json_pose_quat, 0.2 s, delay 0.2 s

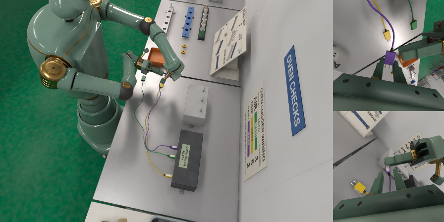R 473 78 135, 96 -11 -26, 18 -47 87, 28. L 523 85 138, -17 47 -87, -73 53 43, 24. Base. Camera 633 -757 1143, -7 50 -86, 98 20 4
{"right": {"position": [0.473, 0.078, 0.135], "rotation": [0.350, 0.696, 0.378, 0.500], "gripper": 0.028}, "left": {"position": [0.523, 0.085, 0.138], "rotation": [0.021, -0.410, 0.875, 0.258], "gripper": 0.024}, "base": [0.000, 0.000, 0.000]}

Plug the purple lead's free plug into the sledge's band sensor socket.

{"right": {"position": [0.493, 0.078, 0.130]}, "left": {"rotation": [0.021, -0.411, 0.874, 0.257], "gripper": 0.000}}
